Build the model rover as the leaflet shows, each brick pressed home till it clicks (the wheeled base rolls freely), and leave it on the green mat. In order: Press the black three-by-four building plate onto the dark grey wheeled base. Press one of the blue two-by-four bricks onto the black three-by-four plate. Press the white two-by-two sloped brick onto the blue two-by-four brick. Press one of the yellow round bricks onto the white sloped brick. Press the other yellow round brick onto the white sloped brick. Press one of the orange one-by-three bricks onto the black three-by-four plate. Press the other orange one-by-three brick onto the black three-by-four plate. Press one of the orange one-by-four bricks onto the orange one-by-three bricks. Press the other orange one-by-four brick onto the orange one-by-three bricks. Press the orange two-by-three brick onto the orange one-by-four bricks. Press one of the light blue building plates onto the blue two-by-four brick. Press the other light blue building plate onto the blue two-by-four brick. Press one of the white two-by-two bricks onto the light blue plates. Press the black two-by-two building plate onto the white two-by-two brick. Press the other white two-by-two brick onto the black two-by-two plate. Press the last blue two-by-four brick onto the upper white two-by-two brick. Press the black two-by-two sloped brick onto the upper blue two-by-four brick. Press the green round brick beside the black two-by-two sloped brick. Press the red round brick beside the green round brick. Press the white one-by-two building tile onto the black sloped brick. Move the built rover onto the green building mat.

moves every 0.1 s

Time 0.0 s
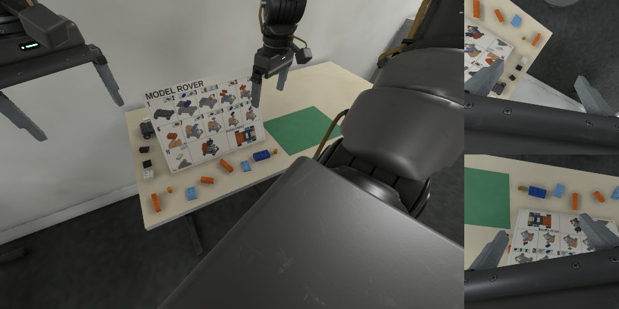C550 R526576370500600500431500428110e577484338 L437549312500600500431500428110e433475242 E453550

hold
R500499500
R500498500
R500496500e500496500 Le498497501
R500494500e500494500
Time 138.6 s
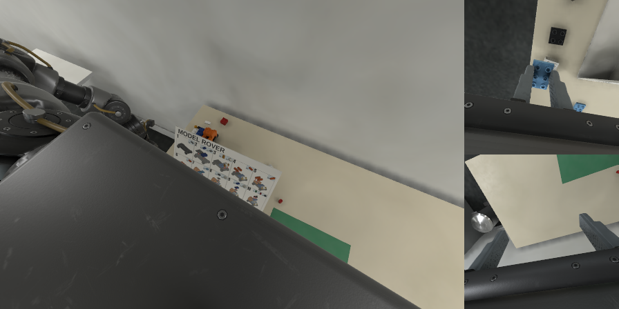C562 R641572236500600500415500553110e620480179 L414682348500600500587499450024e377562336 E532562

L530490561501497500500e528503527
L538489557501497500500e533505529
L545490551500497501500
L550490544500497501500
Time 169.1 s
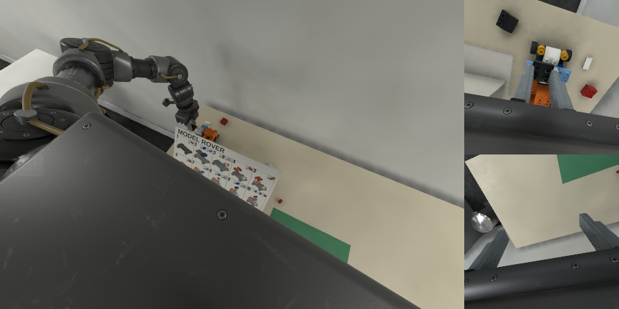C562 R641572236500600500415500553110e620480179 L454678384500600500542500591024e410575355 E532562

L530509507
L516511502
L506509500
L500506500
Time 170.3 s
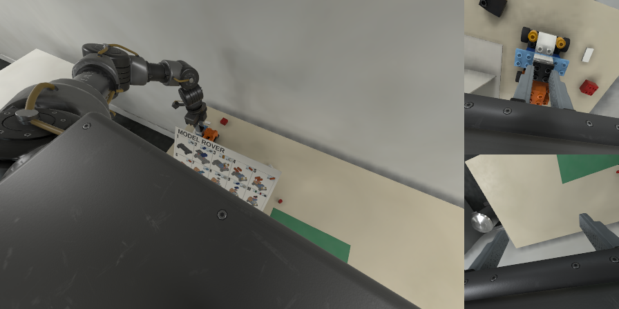C562 R641572236500600500415500553110e620480179 L460683385500600500541500591024e418580357 E532562

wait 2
L499502500
L499504500500501500500
L499504499
L499502499
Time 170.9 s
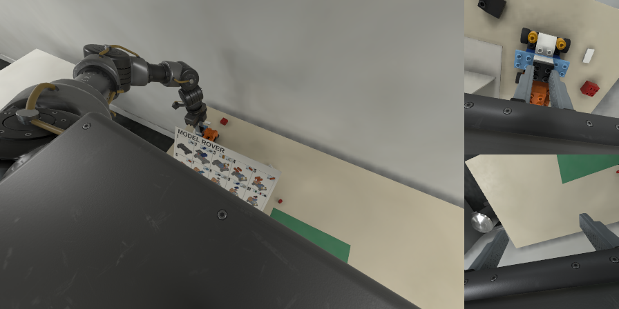C562 R641572236500600500415500553110e620480179 L460684385500600500542500591024e419580357 E532562

L499501498
L499502498
L499504499
L499507500
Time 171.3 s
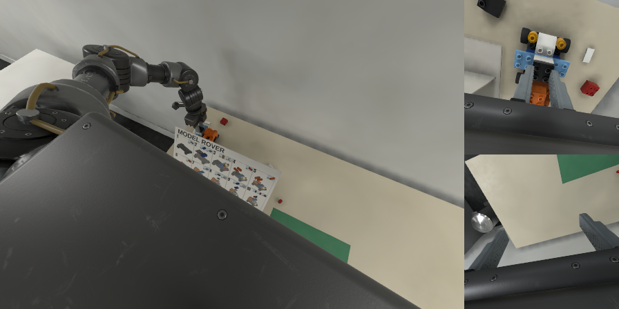C562 R641572236500600500415500553110e620480179 L460685385500600500542500591024e418580357 E532562

L499509500
L499510500
hold
hold
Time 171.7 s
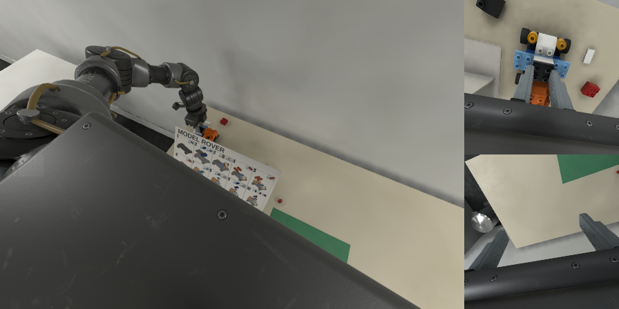C562 R641572236500600500415500553110e620480180 L460685386500600500542500591024e419581357 E532562

hold
L500505500
L500503500500500500500
L500502500
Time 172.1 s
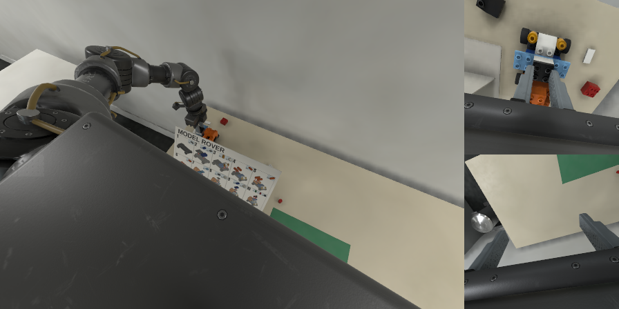C562 R641572236500600500415500553110e620480180 L460685385500600500542500591024e419581357 E532562

L500502500500500500514
L501502500500500500507
hold
hold
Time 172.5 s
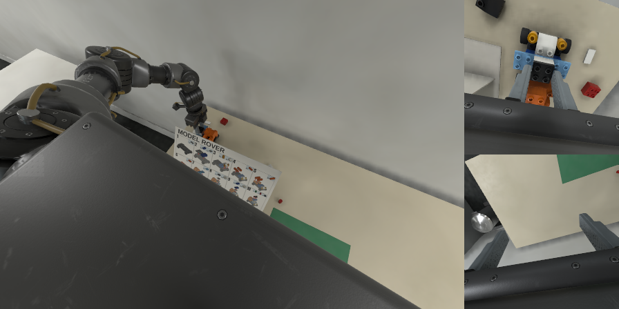C562 R641572236500600500415500553110e620480179 L460686385500600500542500591031e419581357 E532562

L500499500
L500493500
L502485499
L513476494500502500500
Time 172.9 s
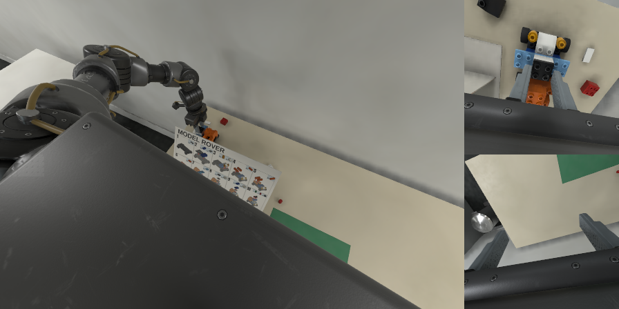C562 R641572235500600500415500553110e620480179 L461683385500600500542500591031e418580357 E532562

L526472487500506500514
L542479479500509500500e518493508
L553490472500512500500e532500509
L558503469499513500500
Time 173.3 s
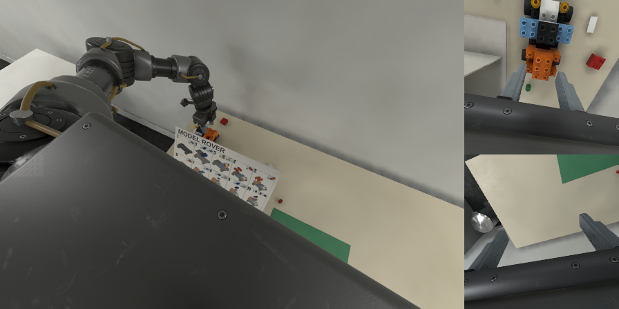C562 R641572236500600500415500553110e620480179 L475675378501600501551499586045e424577360 E532562

L557510469499513501500
L557515470500512500500
L556518469500512500500
L556519469500513500500
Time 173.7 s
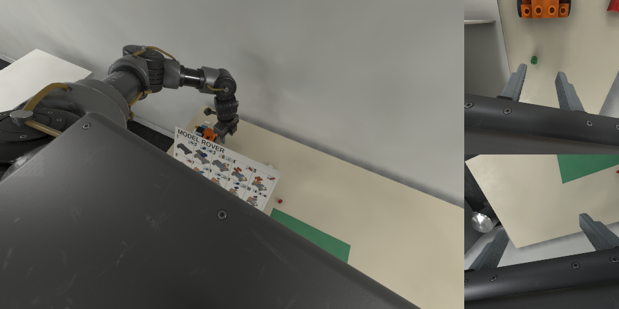C562 R641572235500600500415500553110e620480179 L496680366500600500565500576045e442584360 E532562

L556519469500513500500
L557518469500513500500
L556517470500512500500e558511485
L557517469500512500500
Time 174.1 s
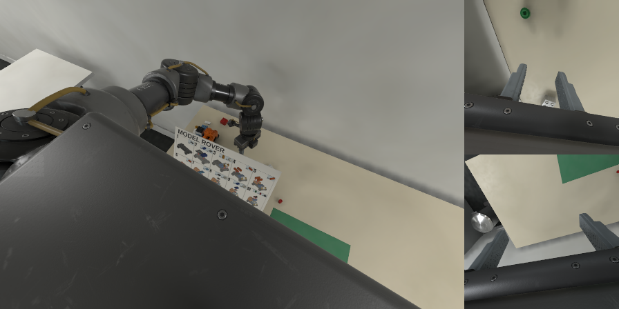C562 R641572236500600500415500553110e620480179 L518688354500600499577501564045e464590355 E532562

L556517469500512499500
L551516471500511500500
L544515475501510500500
L534514482501508500500
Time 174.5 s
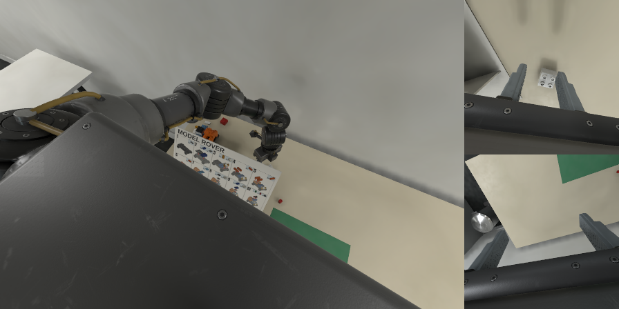C562 R641572236500600500415500553110e619480179 L538694343499600500586501551045e486594345 E532562

L524512488500505499500
L512507494500503499500
L504503498
hold
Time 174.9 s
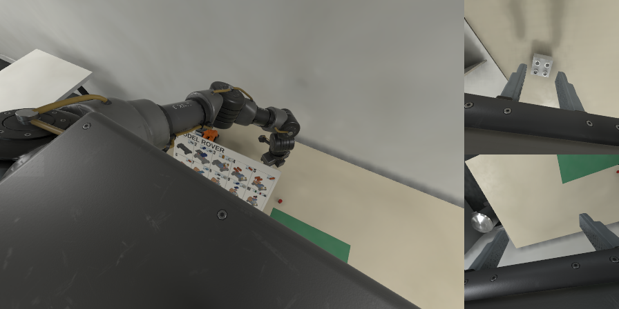C562 R641572236500600500415500553110e619480179 L544697340500600500588500547045e492596340 E532562

hold
hold
L499508500500499500500
L499516501500498500500
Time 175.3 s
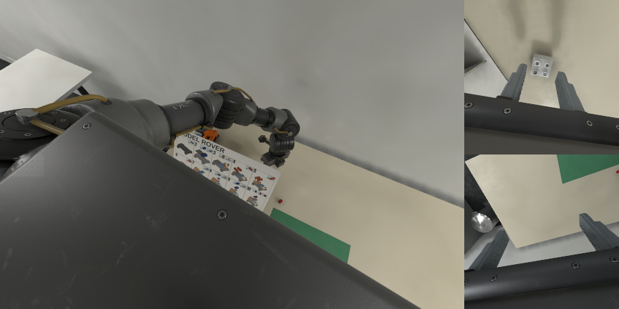C562 R641572236500600500415500553110e620480179 L544698340500600500588500547045e493596339 E532562

L499518501
L500513501
L500508501
L500506500
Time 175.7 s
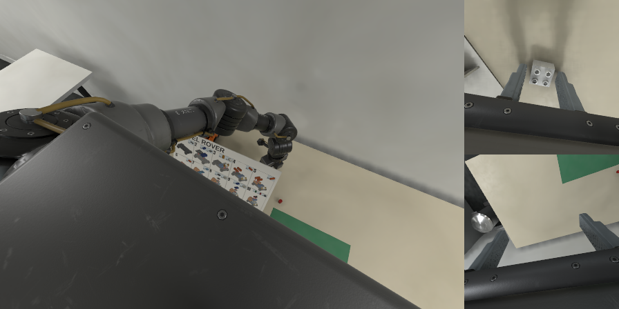C562 R641572236500600500415500553110e620480179 L544704340500600500588500548045e494599336 E532562

hold
hold
hold
L500500501500500500471
hold
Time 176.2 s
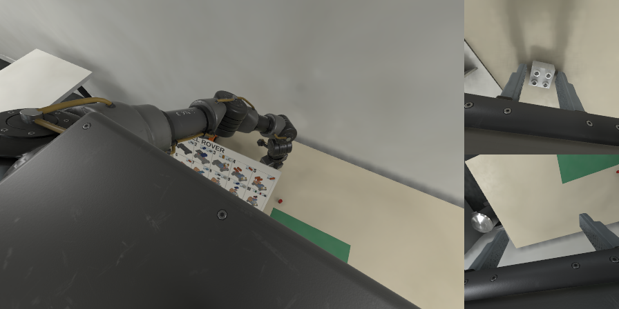C562 R641572236500600500415500553110e620480179 L544705340500600500588500548045e495599335 E532562

L500500500
hold
hold
hold
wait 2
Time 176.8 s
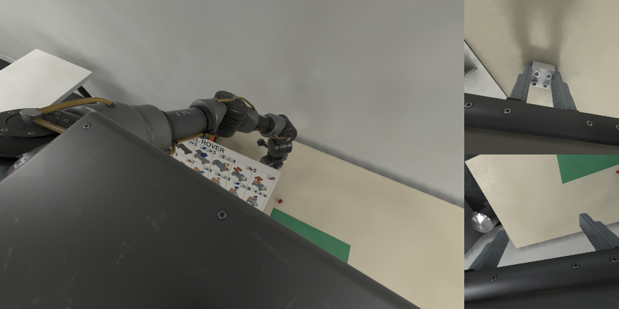C562 R641572236500600500415500553110e620480179 L544705340500600500588500548030e495599335 E532562

L500495500
L497489501500499500500
L485483508500497500500
L471480516500494500500
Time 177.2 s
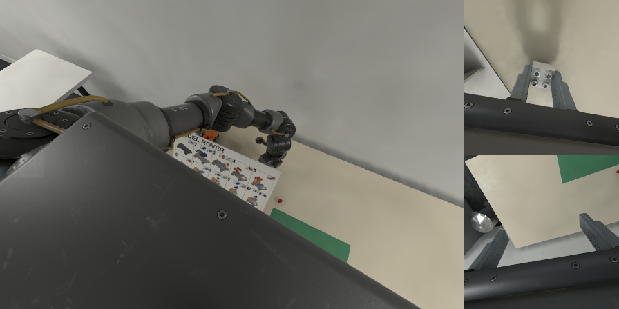C562 R641572236500600500415500553110e619480179 L541700342500600500586500550030e491598339 E532562

L457478523500491500500
L449477527500489500500
L444476529499488500500e443483532
L444476529499488500500
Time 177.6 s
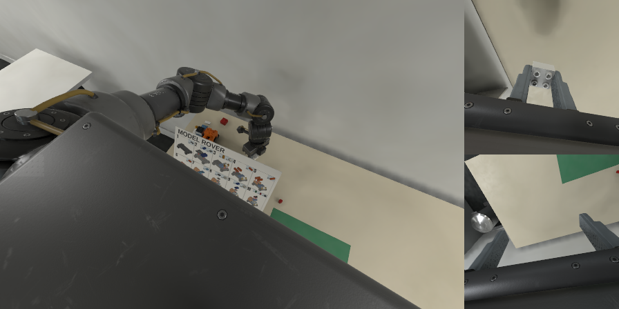C562 R641572235500600500415500553110e620480179 L522691352501600500578499562030e471593351 E532562

L444476529499488501500
L446477528500488501500
L446477529500488500500
L446476529500489500500
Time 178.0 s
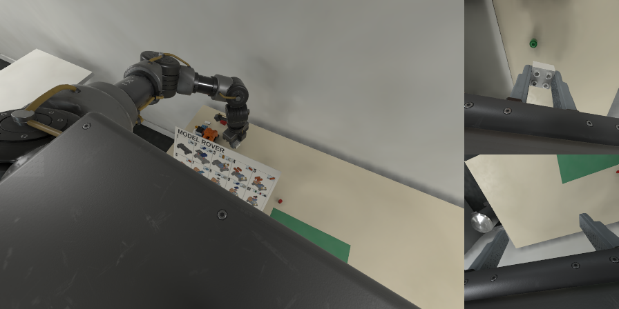C562 R641572236500600500415500553110e620480179 L501682363500600500567500574030e449586359 E532562

L446475530500489500500
L445476529500488500500
L444484529499487500500
L443494530499488500500
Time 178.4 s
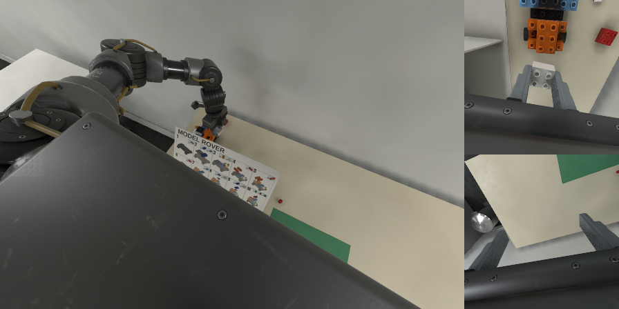C562 R641572236500600500415500553110e620480179 L480674375500600500554500584030e429579360 E532562

L444502530500488500500e464489495
L450506527500489500500
L462512520501492500500
L475517513500495500500
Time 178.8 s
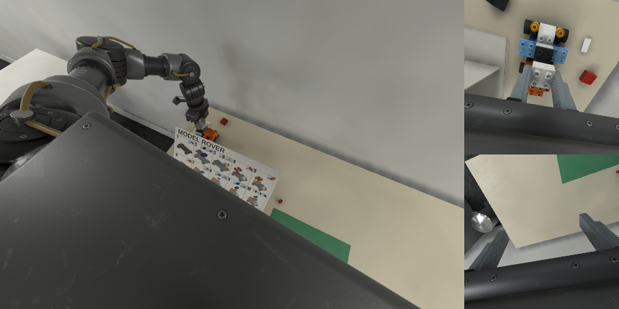C562 R641572235500600500415500553110e620480179 L462677384501600500543500590030e418576358 E532562

L489517505
L497512502
L500506500
L500502500
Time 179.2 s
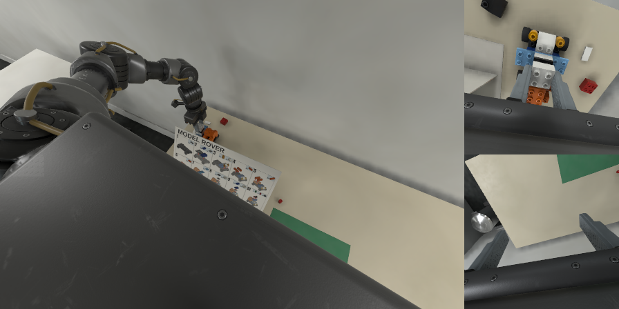C562 R641572236500600500415500553110e620480179 L460682385500600500542500591030e417578357 E532562

hold
hold
L500501500
L500502500
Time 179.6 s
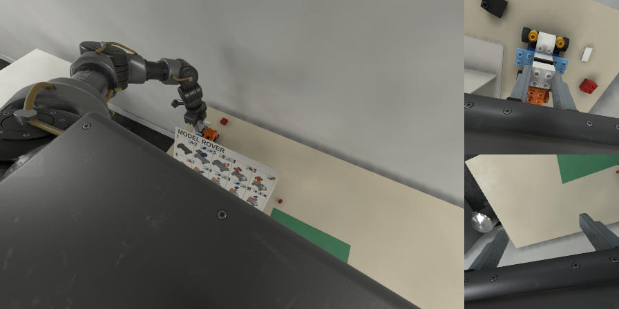C562 R641572236500600500415500553110e620480179 L460682385500600500542500591030e418578357 E532562

L499502500
hold
hold
L500500500
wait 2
L500502500
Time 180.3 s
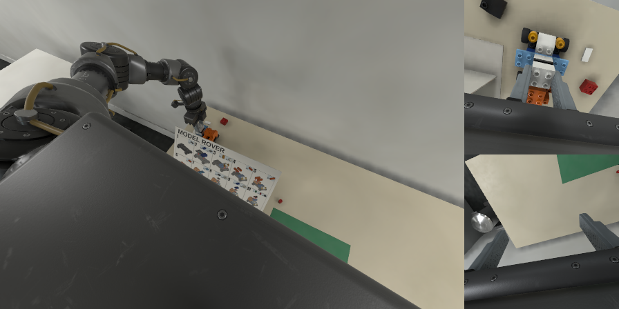C562 R641572236500600500415500553110e620480179 L460682385500600500542500591030e418579357 E532562

L500504500
L500504500
L501502501
L501502502
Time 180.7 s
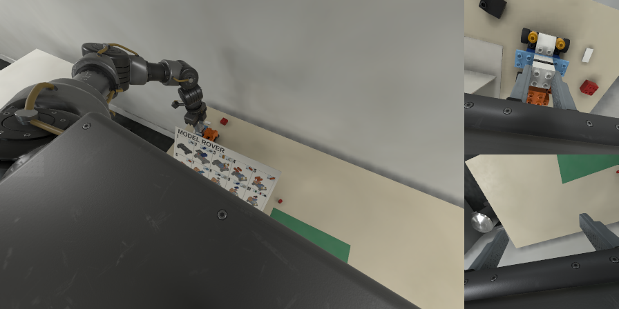C562 R641572236500600500415500553110e620480179 L460683385500600500542500591030e418579357 E532562

L501503502
L500505501
L500507500
L500509500
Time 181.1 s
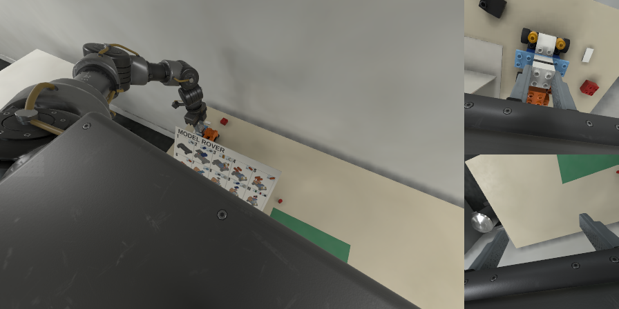C562 R641572236500600500415500553110e620480180 L460684386500600500542500591030e419580358 E532562

L499509500
hold
hold
hold
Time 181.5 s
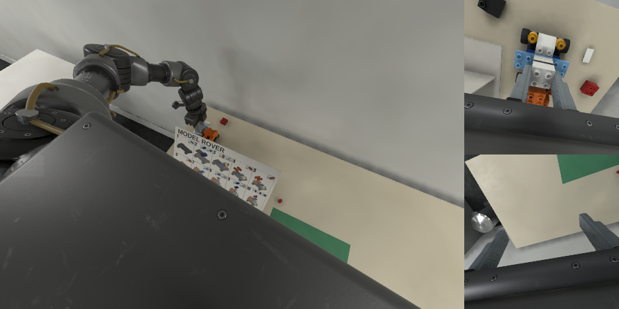C562 R641572236500600500415500553110e620480180 L460684386500600500542500591030e418580358 E532562

L500504500
L500502500
L500501500
L500501500501500500514
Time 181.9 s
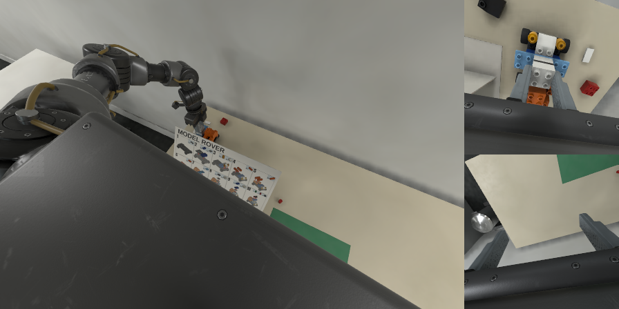C562 R641572236500600500415500553110e620480179 L460684385500600500542500591030e418580357 E532562

L500501500501500500507
hold
hold
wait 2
L501498499
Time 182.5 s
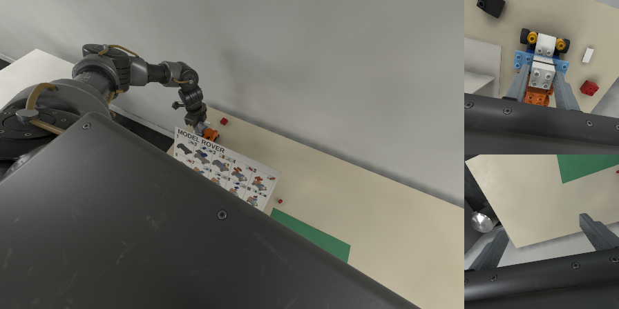C562 R641572236500600500415500553110e620480179 L460684385500600501542499591037e418580357 E532562

L505489495500502500500
L512477490500505500540
L519462483500509500500
L525451478499512500500
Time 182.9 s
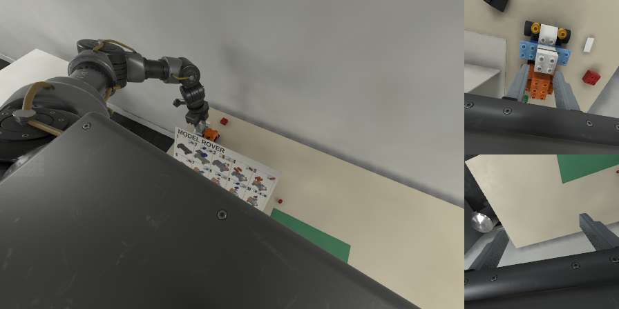C562 R641572235500600500415500553110e620480179 L464676381501600501548499588040e417576357 E532562

L527445475499514501500e503474509
L528442474500514501500e510464513
L528442473500514500500e516454515
L528441472499514500500e521445515
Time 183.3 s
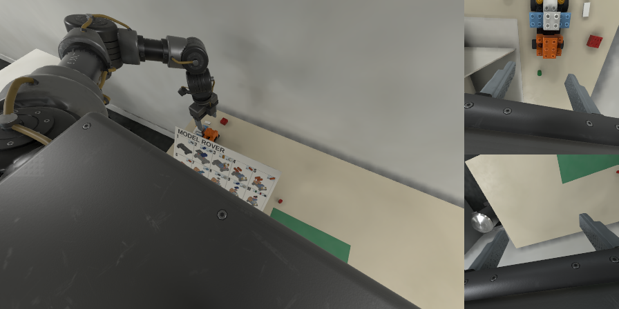C562 R641572236500600500415500553110e620480179 L475655372500600501563499578077e419563362 E532562

L526441471499514501500e525439513
L525442469499515501500e529436509
L527453461499518501500e535446506
L531465453499521501500e541457505
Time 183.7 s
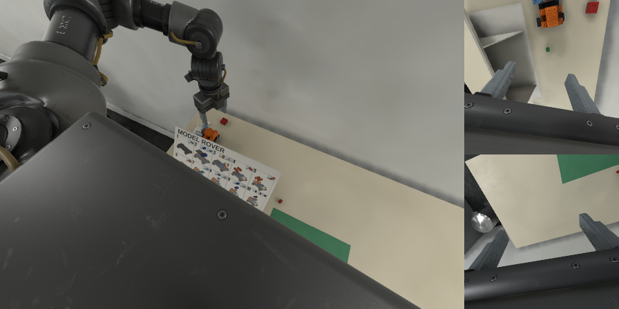C562 R641572236500600500415500553110e620480179 L485633360500600501577499563077e429541366 E532562

L532480445499524501500e549474504
L533488440499525501500e556484503
L529495436499526501500e564494499
L526499434499526500500e568498495
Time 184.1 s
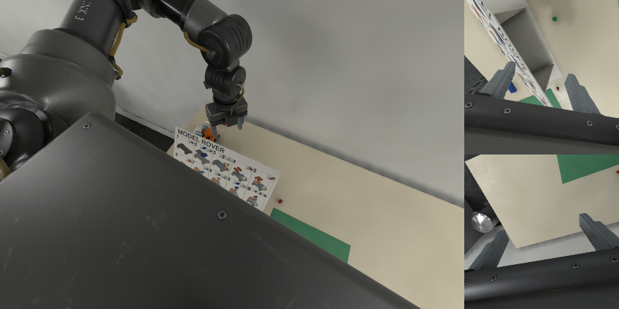C562 R641572235500600500415500553110e620480179 L497627337500600501594500535077e451533366 E532562

L521503433499525500500e572498490
L515510435499524500500e577498482
L509526442499521500500e574517479
L505543451499518500500
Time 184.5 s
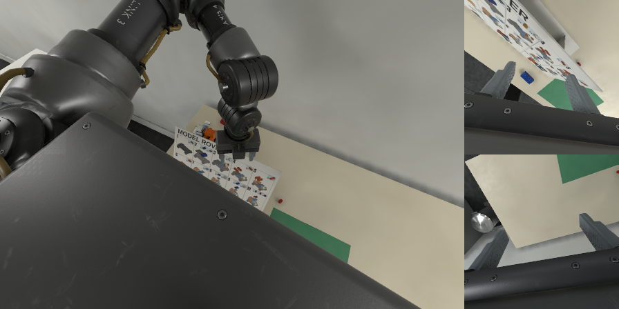C562 R641572236500600500415500553110e619480179 L503631313500600501600500504077e480534361 E532562

L503555456499516500500
L501557460500515500500
L500557460500515500500
L499557459500515500500
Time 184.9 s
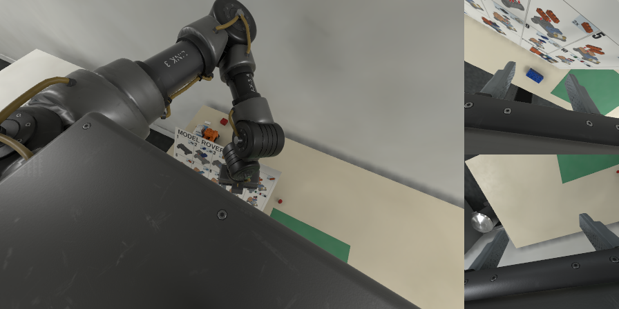C562 R641572235500600500415500553110e620480179 L504654296499600500599501483077e498560351 E532562

L497556458500515500500
L495556459500515499500e515562465
L494557459500515499500e506564464
L493557460500515499500e497563464
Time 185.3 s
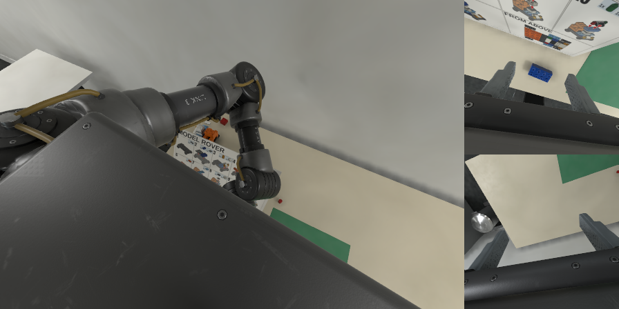C562 R641572236500600500415500553110e619480179 L503675281500600500593501463077e504585338 E532562

L492552464500514500500
L493547469500512500500e485548472
L495538477500509500500e479542480
L496530483500506499500e475535487
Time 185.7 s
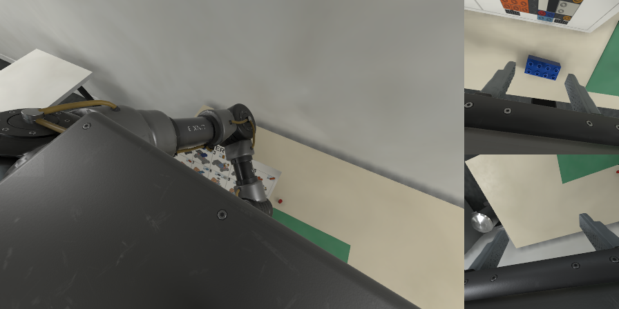C562 R641572236500600500415500553110e620480179 L500694268499600500586501448077e499605327 E532562

L497517492500503499500e483520493
Le492508498
hold
L500500500
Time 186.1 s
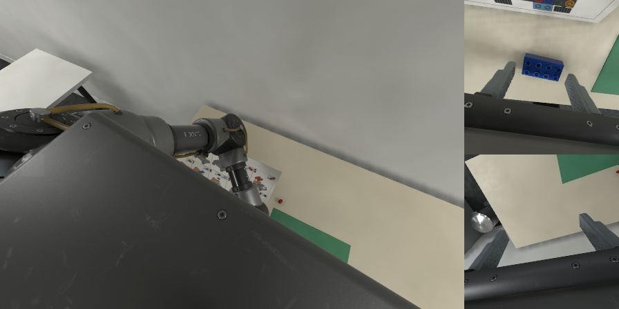C562 R641572235500600500415500553110e620480179 L500698266500600501584500446077e495610325 E532562

hold
L500504499e494504500
L500511499e484511500
L500515500499501500500e479514499
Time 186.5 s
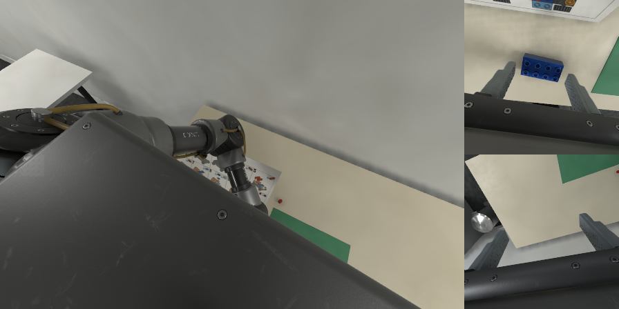C562 R641572236500600500415500553110e619480179 L499700266500600500584500446077e492612325 E532562

L500514500e481513499
L501510500e485510499
L501507500e488509498
L501504500e491506499
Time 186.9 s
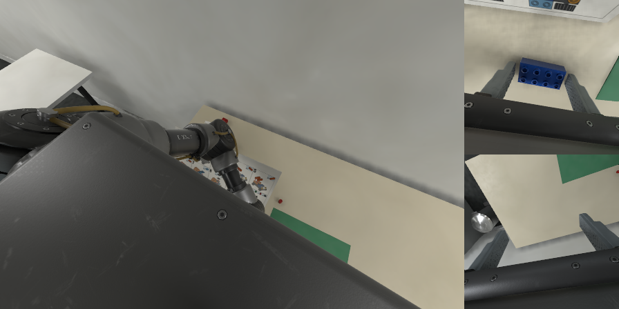C562 R641572235500600500415500553110e620480179 L500705266500600500584500445077e486616324 E532562

hold
hold
hold
L500500501500500500471
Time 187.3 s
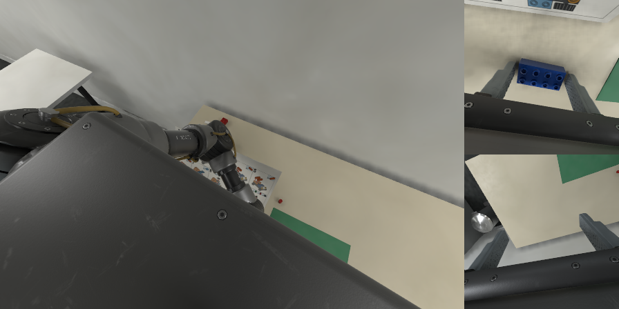C562 R641572236500600500415500553110e620480179 L500705266500600500584500445077e485617324 E532562

hold
hold
hold
hold
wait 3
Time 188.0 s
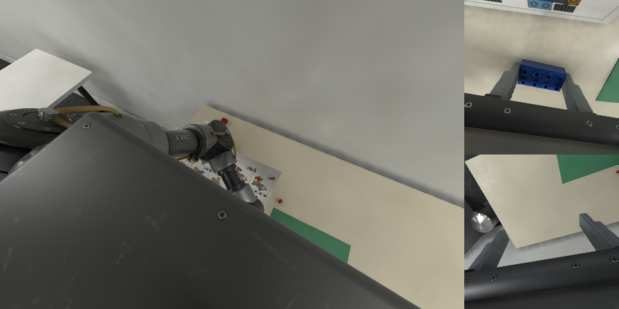C562 R641572236500600500415500553110e620480179 L500705266500600500584500445062e484617324 E532562

L500491500
L500481499
L500469499e519487501
L503461500500499500500e536474503
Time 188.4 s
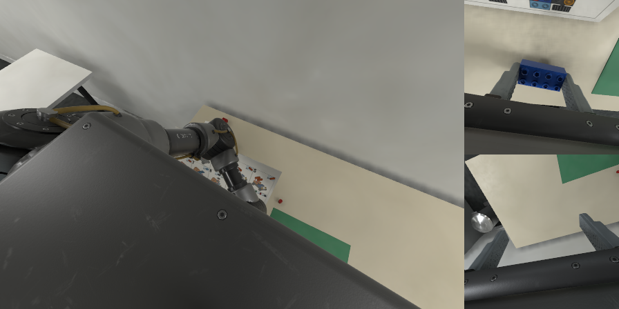C562 R641572236500600500415500553110e620480179 L500699265500600499584500446062e487615325 E532562

L515453509501494500500e555451508
L527448519501489501500e558435513
L532446528500486501500e548425519
L529446532500485501500e530427525
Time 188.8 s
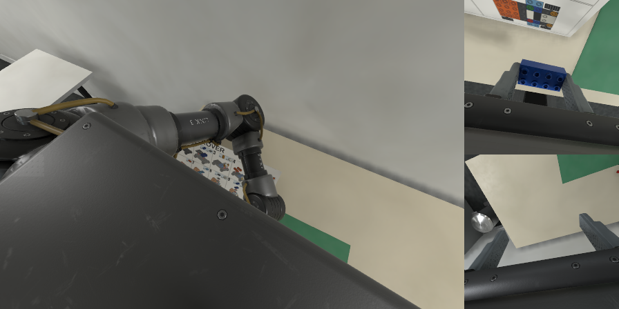C562 R641572236500600500415500553110e619480180 L508680272500600500590500456062e506593330 E532562

L523446537500484501500e515428529
L517446539500484501500e504427530
L511446542500485500500e492429533
L505445543500485500500e479434535
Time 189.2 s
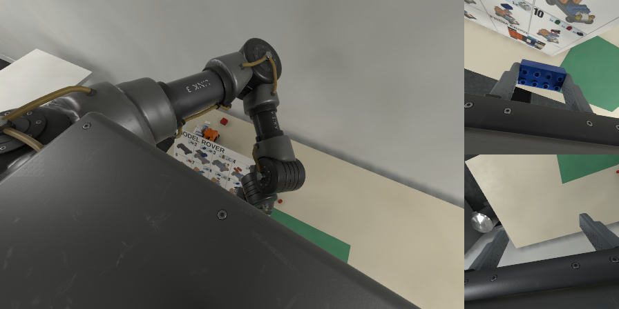C562 R641572236500600500415500553110e620480179 L516659286500600500597500475062e510565341 E532562

L499446544500485500500e468439536
L495446544500484500500
L490447543500485500500
L486448544500484501500
